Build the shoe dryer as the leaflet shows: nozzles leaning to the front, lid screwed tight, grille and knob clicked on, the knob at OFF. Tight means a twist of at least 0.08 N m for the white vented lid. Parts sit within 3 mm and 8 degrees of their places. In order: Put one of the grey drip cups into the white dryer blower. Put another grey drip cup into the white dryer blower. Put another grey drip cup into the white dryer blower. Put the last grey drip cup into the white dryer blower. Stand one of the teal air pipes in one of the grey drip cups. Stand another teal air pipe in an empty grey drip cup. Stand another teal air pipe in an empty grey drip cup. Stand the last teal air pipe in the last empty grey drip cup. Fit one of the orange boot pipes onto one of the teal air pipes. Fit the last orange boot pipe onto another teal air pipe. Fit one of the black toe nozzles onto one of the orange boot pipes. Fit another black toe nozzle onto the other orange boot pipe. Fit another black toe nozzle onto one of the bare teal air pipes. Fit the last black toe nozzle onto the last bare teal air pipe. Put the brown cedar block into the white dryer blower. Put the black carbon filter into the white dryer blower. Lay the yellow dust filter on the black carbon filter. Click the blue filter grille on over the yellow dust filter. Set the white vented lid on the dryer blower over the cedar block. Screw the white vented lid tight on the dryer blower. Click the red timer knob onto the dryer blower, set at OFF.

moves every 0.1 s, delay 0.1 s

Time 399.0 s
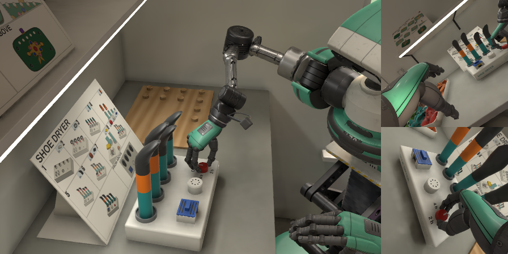C533 R510683481503600501412503453024t515527624i524566625m507566625r490543556l478542550e542623577 L562651379441579519575562476096t515512623i521394624m504394625r487393622l472396602e667682386

R501501500
hold
R500502500
hold
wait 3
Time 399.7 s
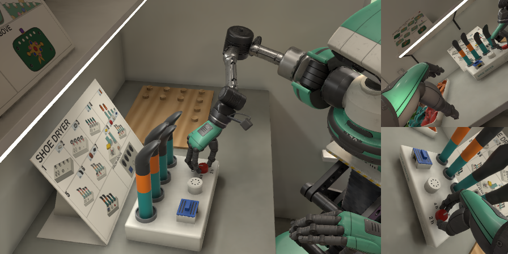C533 R510683481503600501412503453024t515527624i524566625m507566625r490543556l478542550e542623577 L562651379441579519575562476096t515512623i521394624m504394625r487393622l472396602e667682386

R500500501
R500499501
hold
hold
R500498500
hold
hold
R500498501500500500500
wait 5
R500499500
hold
hold
hold
Rt501513497i498493498m500494498
Rt500502500i500499500m500499500
Rt500499500i500501500m500501500
Rt500499500i500502500m500502500
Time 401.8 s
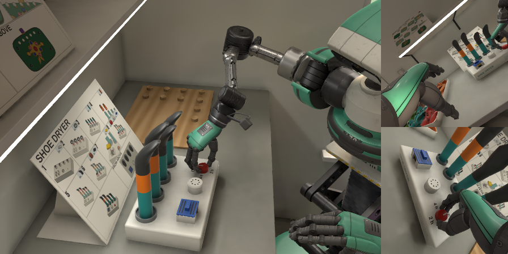C533 R510683481503600502412503453027t515525624i524567626m507567626r490543556l478542550e542623577 L562651379441579519575562476096t515512623i521394624m504394625r487393622l472396602e667682386

R501500501t500499500i500502500m500502500
Rt500498500i500502500m500502500
Rt500493500i500507500m500507500r500499502l500499502
Rt500490500i500511500m500510500r500499503l501498505
Ri500509500r500498508l500499504
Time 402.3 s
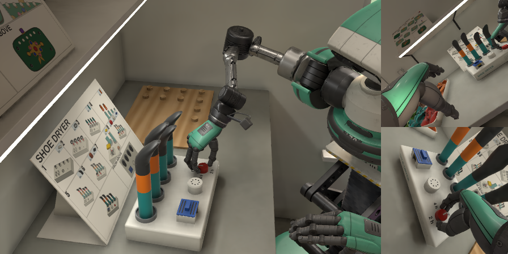C533 R510683481503600502412503453033t515523624i524571626m507571626r490542556l478541551e542623577 L562651379441579519575562476096t515512623i521394624m504394625r487393622l472396602e667682386

Rl501498504
Rr500500504l500499504
Rr500500502l501499504
Ri499500500r500500502
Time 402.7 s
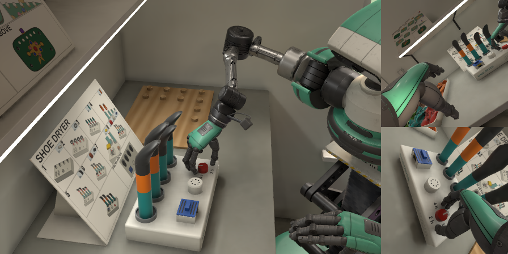C533 R510683481503600502412503453049t515515624i524579626m507579626r490540563l479539556e542623577 L562651379441579519575562476096t515512623i521394624m504394625r487393622l472396602e667682386

hold
Rr500500502l500500501
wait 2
R500493500
R501486500t500499500i500501500m499501500
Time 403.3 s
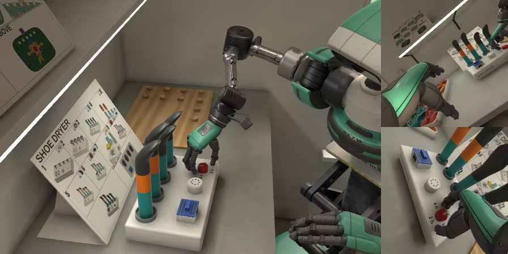C533 R510683481503600502412503453050t515514624i523579626m507579626r490540566l479539560e542623577 L562651379441579519575562476096t515512623i521394624m504394625r487393622l472396602e667682386

R503475500
R507469499t500498500i500502500m500503500
R516469496t500494500i500506500m500506500
R527474492t500498500i500502500m500502500
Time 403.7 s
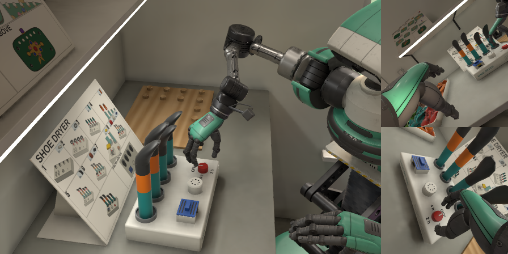C533 R512674481503600501412503453052t515514624i523580626m506580626r490540566l479539560e543621577 L562651379441579519575562476096t515512623i521394624m504394625r487393622l472396602e667682386

R533477491t500493500i500506500m500506500e500485492
R534480492t500497500i500502500m500502500e501483492
R534481492t500492500i500507500m500507500
R534482492t500498500i500502500m500502500
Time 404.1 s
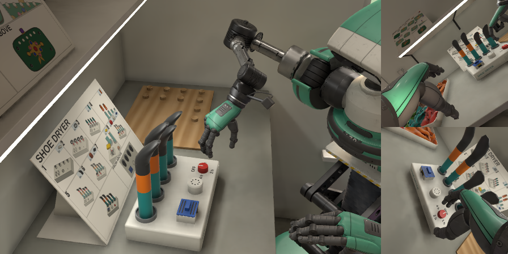C533 R524664478502600501412503453064t515508624i523586626m506586626r490540566l479539560e543615575 L562651379441579519575562476096t515512623i521394624m504394625r487393622l472396602e667682386

R532484492t500493500i500507500m500507500
R527486494t500497500i500503500m500503500
R519490495t500492500i500508500m500508500
R512493497t500489499i500507500m500511499
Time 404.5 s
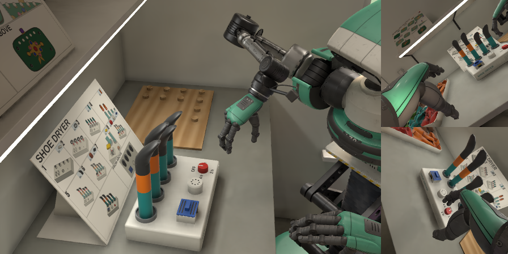C533 R537657474502600501412503453076t515501625i523592626m506592626r490540566l479539560e543610570 L562651379441579519575562476096t515512623i521394624m504394625r487393622l472396602e667682386

R506497499t500489499i500510499m500511499
hold
Rm500503500
hold
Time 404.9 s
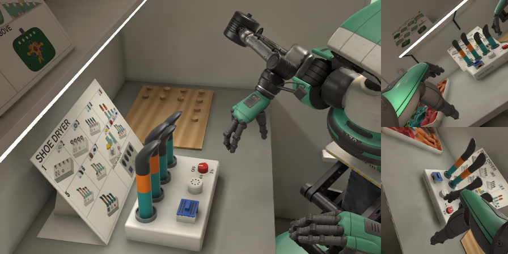C533 R540656473503600501412503453096t515490624i524603625m506603625r490540566l479539560e543608569 L562651379441579519575562476096t515512623i521394624m504394625r487393622l472396602e667682386

hold
hold
hold
hold
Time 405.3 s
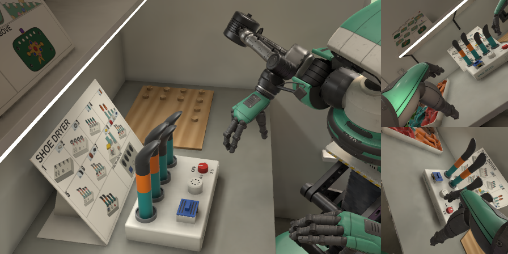C533 R540656473503600502412503453096t515489623i524604625m506605625r490540566l479539560e543608569 L562651379441579519575562476096t515512623i521394624m504394625r487393622l472396602e667682386

hold
hold
hold
hold
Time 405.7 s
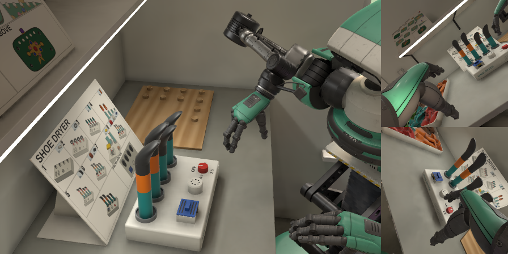C533 R540656473503600502412503453096t515489623i524604625m506605625r490540566l479539560e543608569 L562651379441579519575562476096t515512623i521394624m504394625r487393622l472396602e667682386

done
